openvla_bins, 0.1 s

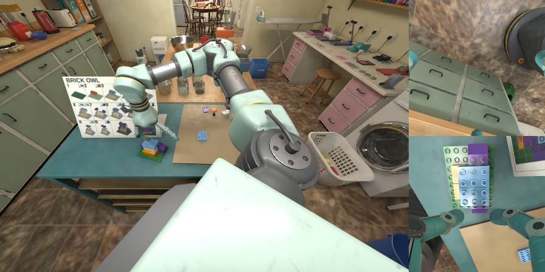R -219 -5 586, 0 64 77, 75 -51 43, 94, tips 0 -26 147, 23 13 146, -98 57 126. L -522 389 113, 0 64 77, 59 -62 52, 142, tips 0 82 147, 71 -41 147, -71 -41 147. Base. Head -54 50. Camera 1433, 0 -64 -77

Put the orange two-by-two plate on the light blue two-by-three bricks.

134 125 131 128 136 138 169 128 128 128 128 128 128 128 128 128 128 128 128 128 128 128 255 128 128 128 128 128 128 128 128 128 128 128 128 128 128
